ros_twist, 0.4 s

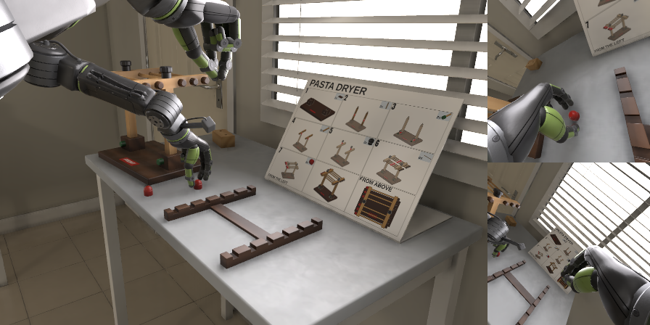R 502 -220 333, 39 14 -91, 86 31 42, 0, tips 15 46 123, 23 51 126, 5 49 124, -10 43 56, -22 42 51. L 642 97 28, 0 0 -100, -87 -49 0, 38, tips 15 -20 124, 24 -73 125, 7 -73 125, -10 -40 66, -21 -39 59. Base. Camera 177 -745 401, 55 77 -33, 81 -59 0

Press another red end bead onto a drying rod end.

right_twist: {linear: {x: 0.000, y: 0.000, z: 0.000}, angular: {x: 0.00, y: 0.00, z: 0.00}}
right_gripper: {position: 0.000}
right_thumb: {thumb_x: 0.000, thumb_y: 0.000, thumb_z: 0.000}
right_index: {index_x: 0.000, index_y: 0.000, index_z: 0.000}
right_middle: {middle_x: 0.000, middle_y: 0.000, middle_z: 0.000}
right_ring: {ring_x: 0.000, ring_y: 0.000, ring_z: 0.000}
right_little: {little_x: 0.000, little_y: 0.000, little_z: 0.000}
left_twist: {linear: {x: 0.001, y: -0.001, z: -0.020}, angular: {x: 0.00, y: 0.00, z: 0.00}}
left_gripper: {position: 0.038}
left_thumb: {thumb_x: 0.000, thumb_y: 0.000, thumb_z: 0.000}
left_index: {index_x: 0.000, index_y: 0.000, index_z: 0.000}
left_middle: {middle_x: 0.000, middle_y: 0.000, middle_z: 0.000}
left_ring: {ring_x: 0.000, ring_y: 0.000, ring_z: 0.000}
left_little: {little_x: 0.000, little_y: 0.000, little_z: 0.000}
cmd_vel: {linear: {x: 0.000, y: 0.000}, angular: {z: 0.000}}
